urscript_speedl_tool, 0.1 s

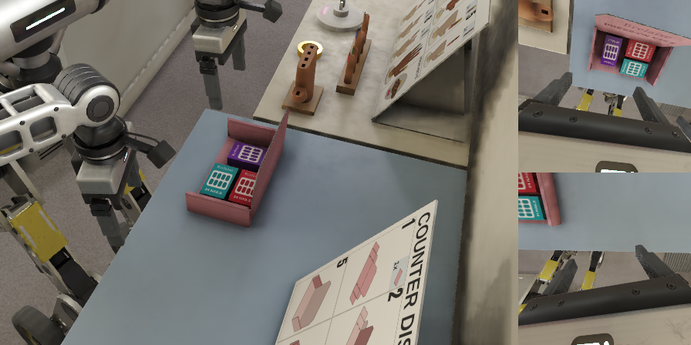R -179 628 512, 7 100 0, -7 1 -100, 100. L -38 584 756, 10 99 -3, -31 0 -95, 104. Base. Camera 753, 2 73 68, 100 -3 0

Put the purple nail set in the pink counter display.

halt
